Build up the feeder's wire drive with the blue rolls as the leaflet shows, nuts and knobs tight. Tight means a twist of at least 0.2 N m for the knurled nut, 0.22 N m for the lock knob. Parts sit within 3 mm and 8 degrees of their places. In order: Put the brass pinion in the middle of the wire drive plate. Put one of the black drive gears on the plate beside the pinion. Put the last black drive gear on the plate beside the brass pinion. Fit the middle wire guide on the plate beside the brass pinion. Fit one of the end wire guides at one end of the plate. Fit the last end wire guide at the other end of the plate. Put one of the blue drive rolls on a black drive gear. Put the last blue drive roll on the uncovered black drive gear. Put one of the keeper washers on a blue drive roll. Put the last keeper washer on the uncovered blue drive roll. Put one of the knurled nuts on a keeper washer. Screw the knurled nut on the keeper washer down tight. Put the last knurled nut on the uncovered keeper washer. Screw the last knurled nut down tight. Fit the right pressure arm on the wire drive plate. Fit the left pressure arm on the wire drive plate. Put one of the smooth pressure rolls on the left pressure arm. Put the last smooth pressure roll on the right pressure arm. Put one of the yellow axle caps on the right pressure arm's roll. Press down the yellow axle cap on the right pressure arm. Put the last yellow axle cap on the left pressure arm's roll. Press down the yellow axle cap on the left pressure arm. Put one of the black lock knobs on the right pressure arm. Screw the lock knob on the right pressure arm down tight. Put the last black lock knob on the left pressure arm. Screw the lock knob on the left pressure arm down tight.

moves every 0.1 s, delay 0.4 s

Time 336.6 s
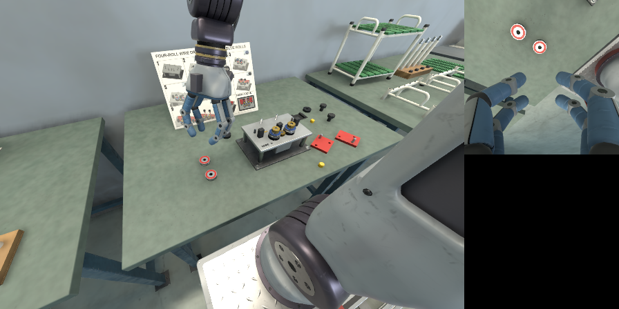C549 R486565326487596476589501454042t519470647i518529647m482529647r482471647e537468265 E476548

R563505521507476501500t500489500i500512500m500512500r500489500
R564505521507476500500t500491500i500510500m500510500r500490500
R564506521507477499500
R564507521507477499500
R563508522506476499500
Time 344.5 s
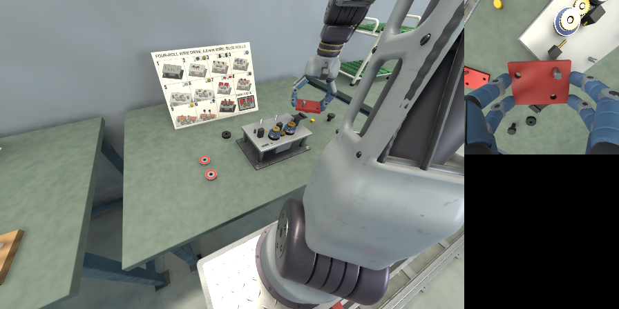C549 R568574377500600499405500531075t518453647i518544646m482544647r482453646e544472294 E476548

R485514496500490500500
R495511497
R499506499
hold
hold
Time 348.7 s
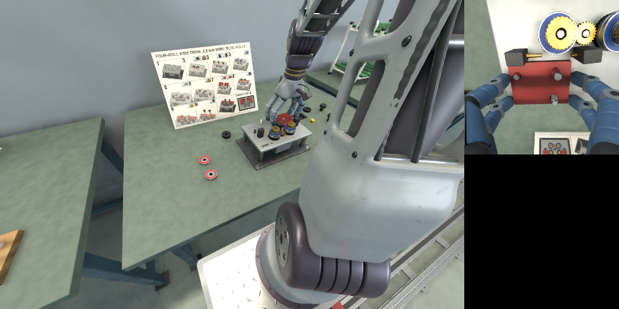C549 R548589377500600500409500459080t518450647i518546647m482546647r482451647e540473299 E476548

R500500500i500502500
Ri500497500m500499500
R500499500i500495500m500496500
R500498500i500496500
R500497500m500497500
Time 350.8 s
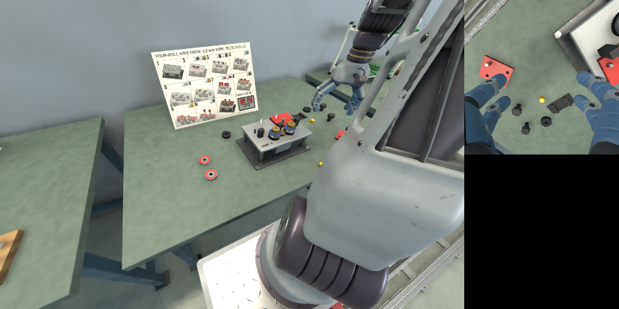C549 R592578373499600499403499524094t518445647i518555646m482556646r482445647e553474298 E476548

R524532499500509499500
R511525500500504500500
R503515500
hold
R500502500
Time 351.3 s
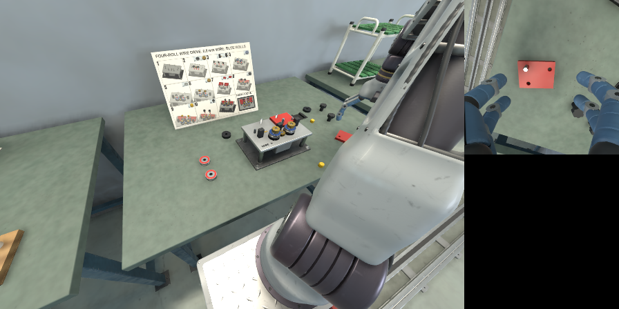C549 R619591371499600499422500563094t518445647i518555646m482556646r482445647e568482307 E476548

R500500500
hold
hold
R499502501
R497505501
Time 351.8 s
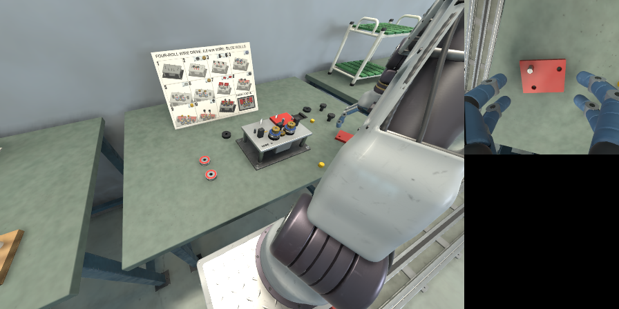C549 R622599371499600499425500566094t518445647i518555646m482556646r482445647e572485310 E476548

R497510501
R498513501
R499516501
R499516500
R500515500
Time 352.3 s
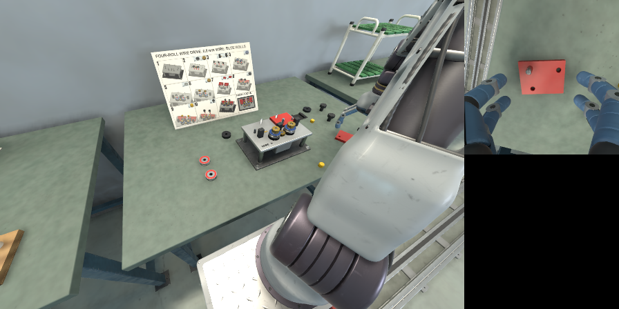C549 R621600371499600499425500566094t518445647i518555646m482556646r482445647e572485310 E476548

R500512500
R501509500
R500506500
R500503500
R500502500
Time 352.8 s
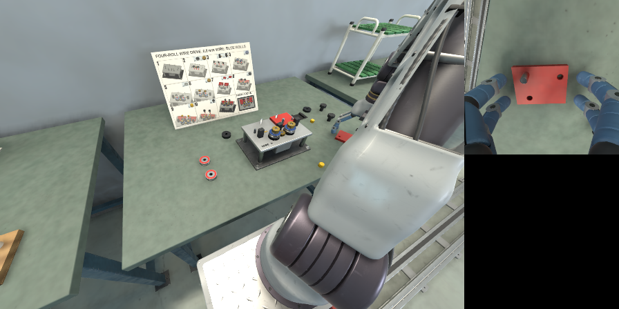C549 R620607372499600499424500566094t518445647i518555646m482556646r482445647e574487313 E476548

hold
hold
hold
Ri500497500m500497500r500502500
Rt500504500i500494501m500493501r500505500
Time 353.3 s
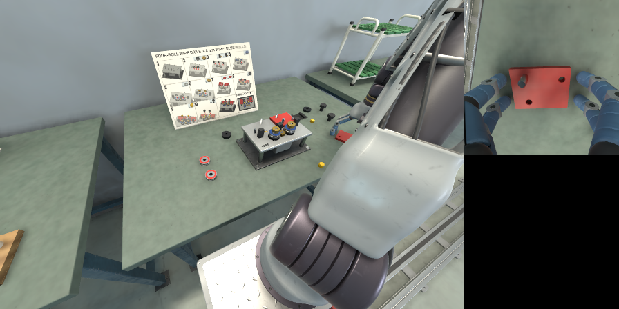C549 R621610372499600499425500566094t518445647i518555646m482556646r482445647e575488314 E476548

Rt500508500i500491501m500490501r500508500
Rt500510500i500494500m500494500r500505500
Ri500496500m500495500r500505500
Rt500494500i500496500m500500499r500505500
Rt500501500i500490500m500490500r500510500
Rt500518498i500469495m500469495r500530495
Rt500534494i500452486m500451486r500549486
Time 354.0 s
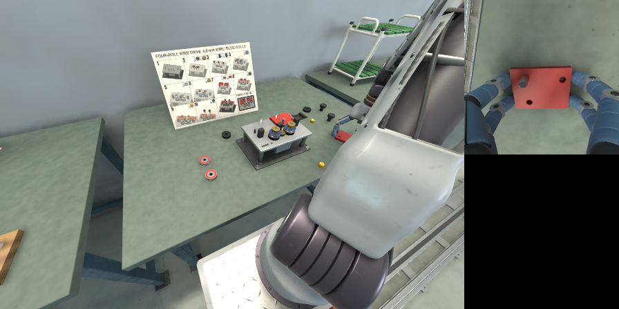C549 R621610372499600499425500566079t518453647i518548647m482547647r482451647e575488314 E476548

R500499499t500535493i500449483m500449483r500553483
R500498499t500530495i500455487m500455487r500547487
R500496500t501525497i500462491m500461491r500541491
R499490500t501521498i500467494m500467494r500535494
R496482500500499499500t500518499i500471495m500470495r500532495
R487470499500496499500t500516499i500473496m500473496r500529496
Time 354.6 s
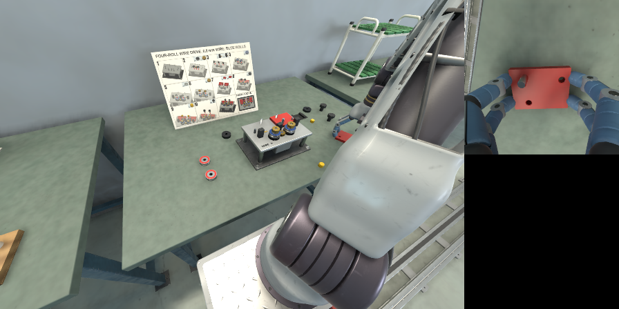C549 R621610372499600499425500566074t518453646i518544646m482544646r482454646e575488314 E476548

R475461498500492500500t500515499i500474496m500474496r500528496
R461456496500486500500i500475496m500475496
R449457496500479500500r500527496
R441460496500475500500r500527497
R438464495499475501500
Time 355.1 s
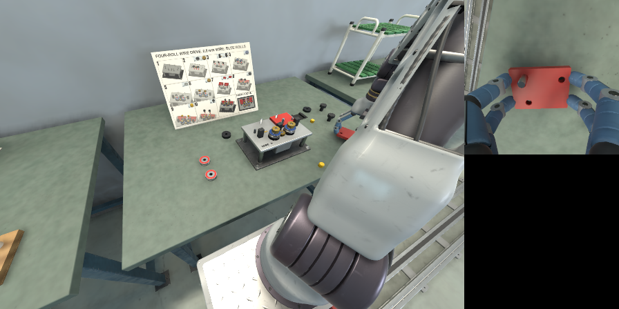C549 R619603371500600499423500564075t518453646i518544647m482544646r482453646e571485311 E476548

R435469495499475501500
R433473495499475501500
R431477495500474500500
R431481494500474500500r500528496
R430486494500474501500
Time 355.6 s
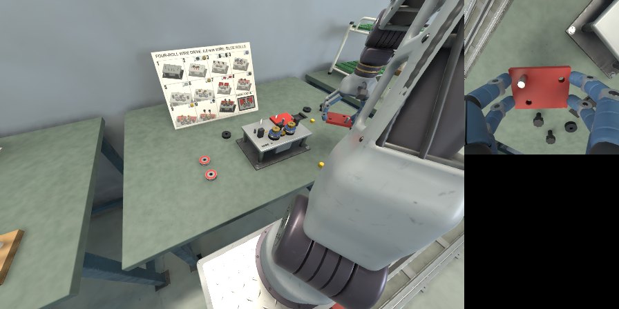C549 R594583369501600500406501534075t518453646i518544647m482544646r482453646e553474297 E476548

R429491495499475501500
R429499495499476501500
R431506495500478501500
R441513496500483501500
R453516496500490501500
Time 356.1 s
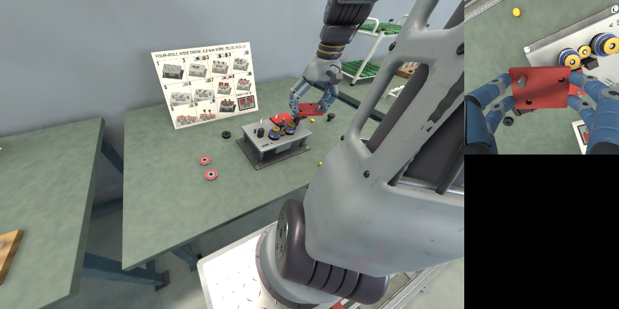C549 R560572366501600500400501491075t518453646i518544647m482544646r482453646e540470283 E476548

R471518498500495501500
R484516499
R494510501
R498504501
hold
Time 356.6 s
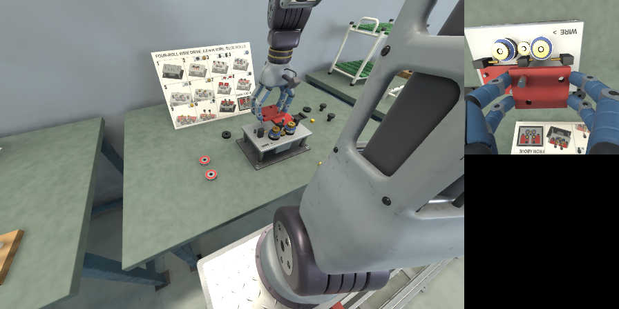C549 R531574364501600500408501461075t518453646i518544647m482544646r482453646e535469280 E476548

hold
hold
R500501500
R500502500500501500500
R500504500
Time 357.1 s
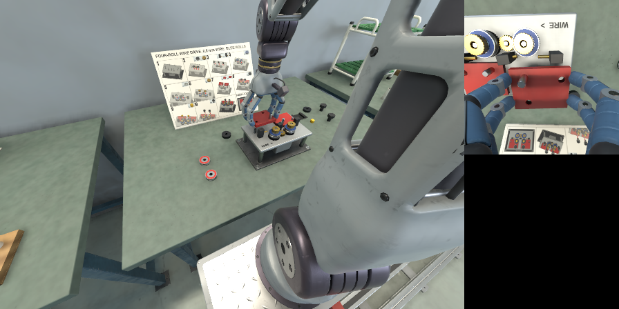C549 R525580364501600500409500458075t518453646i518544647m482544646r482453646e534470283 E476548

R500505500
R500506500
R500506500
R500506500
R500505500
R500503500
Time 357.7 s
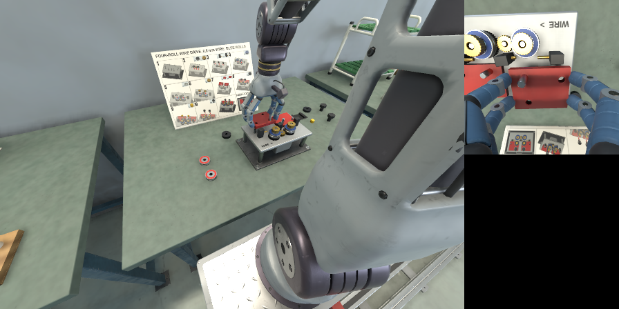C549 R525581364501600500409500459075t518453646i518544647m482544646r482453646e534470283 E476548

hold
R500500500
hold
hold
R500501500
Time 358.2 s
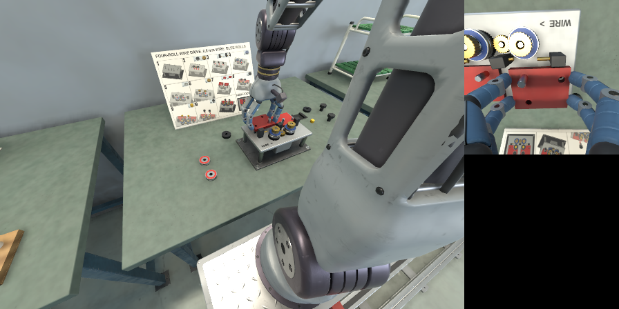C549 R525584364501600500409500459075t518453646i518544647m482544646r482453646e534470285 E476548

R500502500
R500504500
R500504500
R500506500
R500507500
R500508500
R500507500
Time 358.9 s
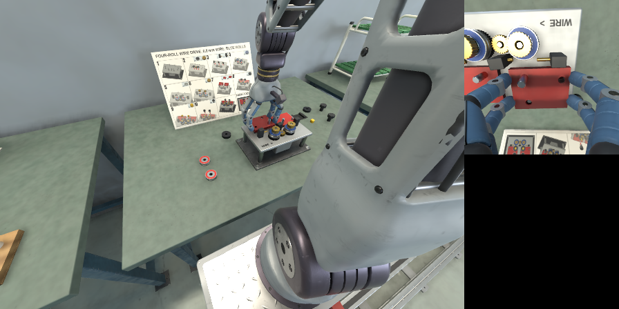C549 R525585364501600500409500459075t518453646i518544647m482544646r482453646e534470286 E476548

R500506500
hold
R500501500
hold
hold
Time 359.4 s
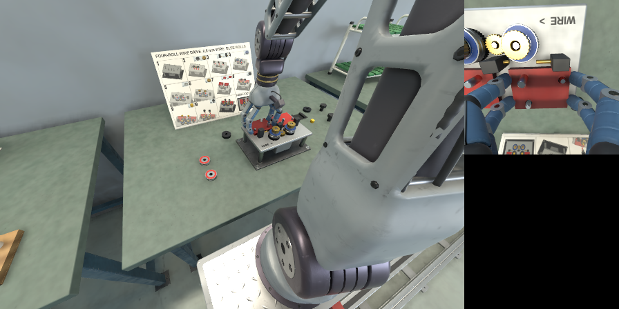C549 R525589364501600500409500459075t518453646i518544647m482544646r482453646e534470288 E476548

Rt500508500i500488499m500487499r500514499
Rt500499500i500500501m500500501r500500501
Ri500501500m500501500r500499500
hold
Rt500499500i500501500m500501500r500500499
Rr500499500
Rt500496500i500504500m500504500r500496500
Rt500497500i500504500
Rt500498500i500505500m500504500r500499500
Rm500503500r500501500
R500500500t500501500
hold
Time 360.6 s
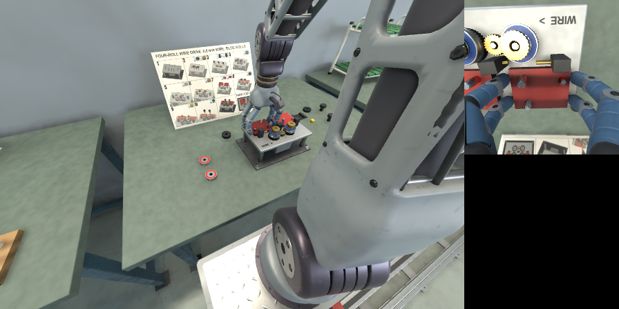C549 R525589364500600500409500459081t518449647i518546647m482547647r482449646e533471288 E476548

R500499500m500500499
R500498500i500499500m500499500
R500495500i500501500m500500501
R500493500m500501500
R500491500i500501500
R500490500t500501500
R500492500
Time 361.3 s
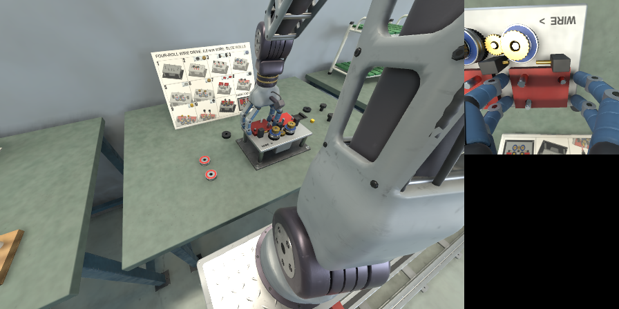C549 R525589364501600500409500459087t518448646i518551647m482551646r482448646e534471288 E476548

hold
R500499500
hold
hold
R498498507t500503500i500497500m500496500r500504500
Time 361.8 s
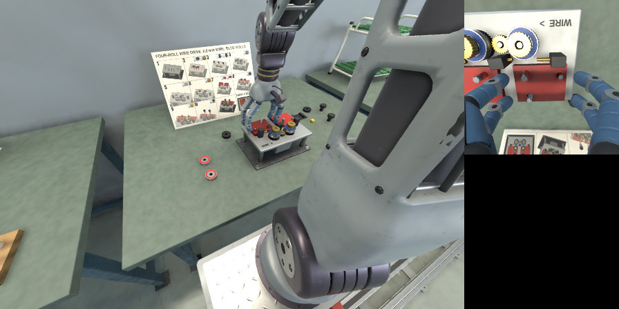C549 R525585364501600500409500459086t518449646i518551647m482551646r482448646e534470285 E476548

R495497514t500507500i500493500m500492500r500507500
R488497526t500510500i500490500m500489500r500510500
R479499533t500509500i500489500m500488500r500511500
R466506538t500506500i500488500m500489500r500512500
R455513535i500495500m500495500r500505500
R448522524t500504500i500495500m500496500r500505500
R448526511t500505500
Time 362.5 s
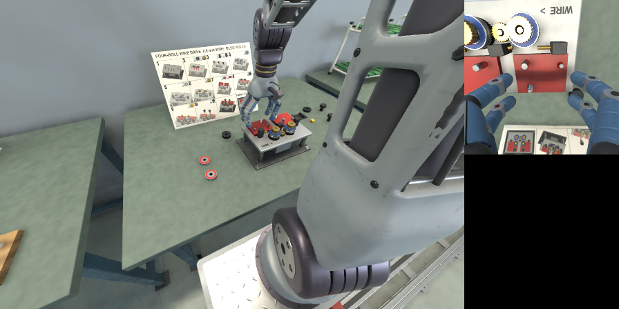C549 R523583369501600500409500459074t518455646i518545647m482545646r482455646e533471290 E476548

R455524500t500505500
R466520494500499501500t500506499i500490498m500490498r500510498
R479516494t500501500i500499500m500499500r500501500
R490513496
R497508498r500496501
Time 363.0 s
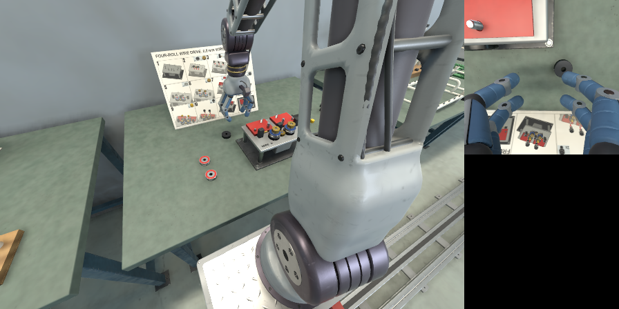C549 R502591383501600499409501459055t518464647i518535647m482535646r482465646e524477307 E476548

hold
hold
hold
R500502499
R501505499
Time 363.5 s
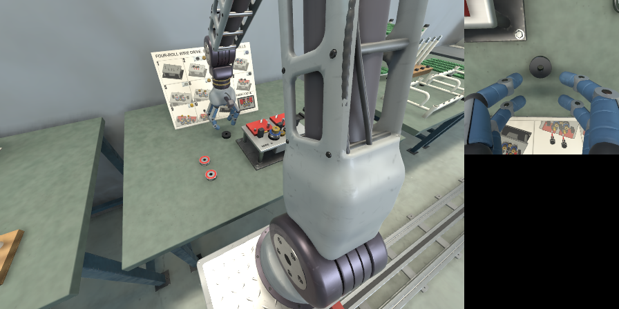C549 R492598381501600499409500458049t518467646i518533647m482532646r482468646e519480310 E476548

R501510499
R501513499
R501515499
R501516500
R500515500
R500512500
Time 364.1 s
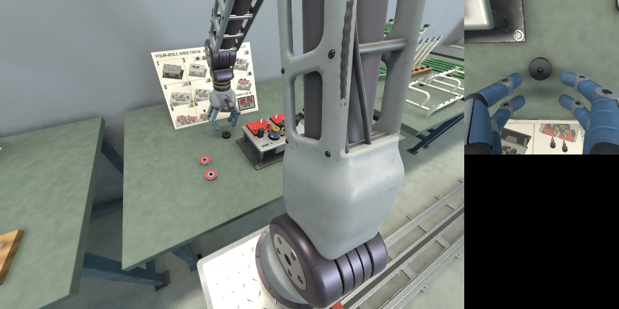C549 R492600381501600499409500458050t518467646i518533647m482533646r482467646e518480311 E476548

R500508500
R500507500
R500504500
R500502500
hold
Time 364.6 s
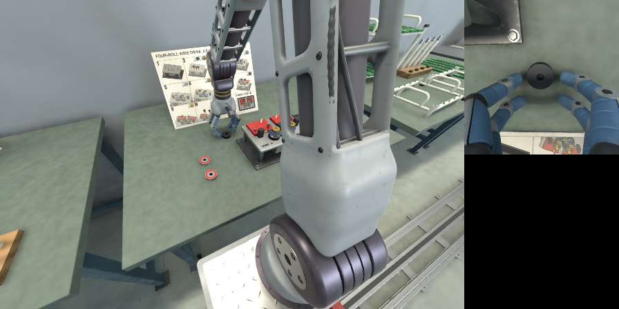C549 R492608380501600499409500458050t518467646i518533647m482533646r482467646e517482315 E476548

hold
Rt500503500i500497500m500497500r500503500
R500500501t500505500i500495500m500496500r500505500
Ri500495500m500496500
Rt500505500i500495500m500496500r500505500
Rt500505500i500495500m500496500r500505500
Ri500496500m500496500
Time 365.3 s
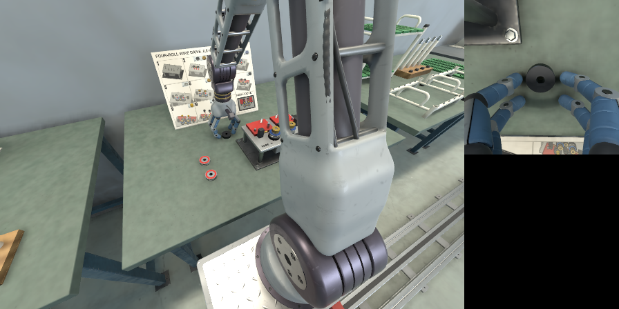C549 R492610380501600499409500458050t518467646i518533647m482533646r482467646e517483316 E476548

Rt500505499i500493498m500494499r500507498
R500499500t500514495i500478493m500480494r500520493
R500498500t500523491i500467486m500470487r500530487
R500496500t500519493i500472489m500480492r500519492
R500491500t500517495i500476492m500495499r500505499
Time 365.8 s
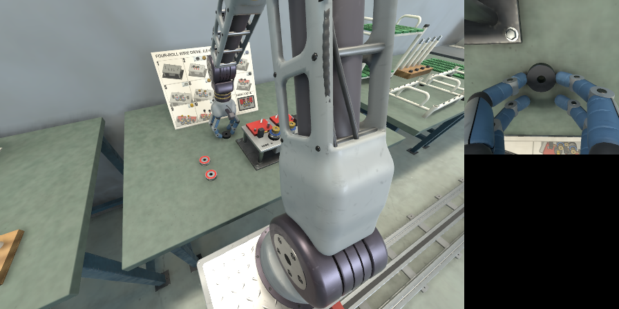C549 R492610381501600499409500458036t518474647i518526647m482526646r482475646e517483316 E476548

R501483499t500513497i500482495m500503503r500497503
R504471498500498500500t500510498i500487497m500507504r500493504
R508460496500496500500t500508498i500489497m500509503r500491503
R518451493500494500500t500506499i500491498m500509503r500491503
R528448488500492500500t500505499i500493498m500507502r500493502
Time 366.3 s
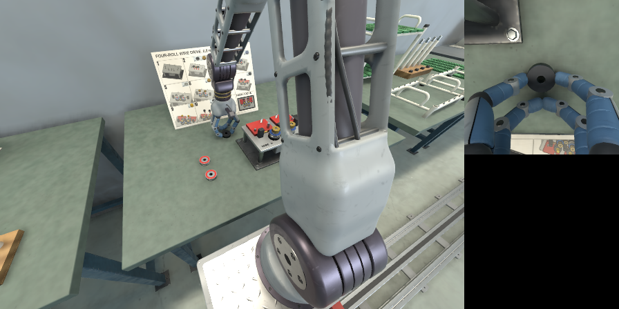C549 R492608381501600499409500458033t518475646i518524646m482507640r482495640e517482315 E476548

R539451483500490500500t500504499i500494499m500506502r500494502
R546458480500490499500i500495499
R552468478499490499500t500504499i500495499m500503501r500496501
R553479477499491499500t500503499i500495499m500503500
R548493479499493499500i500496499
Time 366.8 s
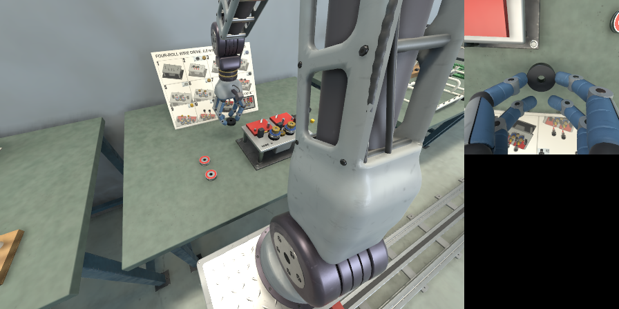C549 R499588378500600500413500451035t518475647i518525647m482517645r482484645e524475302 E476548

R539505483500495499500
R524513490r500499500
R511514495i500495499
R502510499t500504499i500494499m500498500r500501500
R500504500t500505498i500493498r500502499
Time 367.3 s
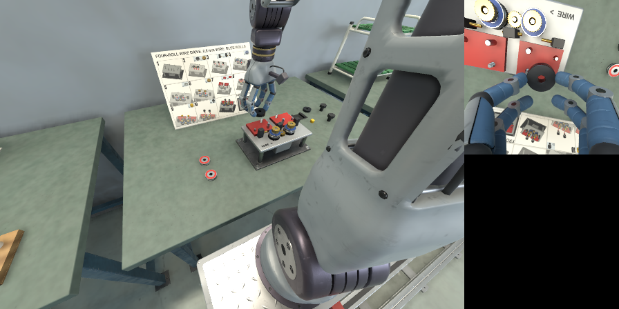C549 R521574368500600500421500439035t518474647i518526647m482522646r482479646e534470283 E476548

R500500501i500492498m500497499r500503499
Rt500504499i500493498m500499500r500501500
Rt500505499i500492498m500499499r500501500
Rt500507498i500490497m500497499r500503499
R500500500r500503499
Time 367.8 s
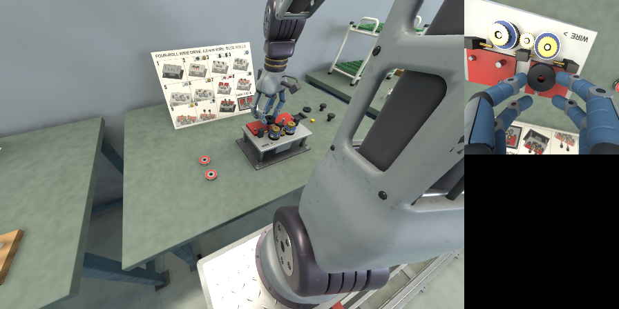C549 R529579364501600500423500436035t518474647i518526647m482522646r482479646e535469282 E476548

R501501501t500506499i500491498m500499500r500502500
R501503501i500492498r500500501
R501504501500502500500t500505499i500493498m500501500r500499500
R501506500500507500500i500494499m500502501r500498501
R501508501500511500500t500504499i500495499m500503501r500497501
R502511501499513500500m500503501r500497501
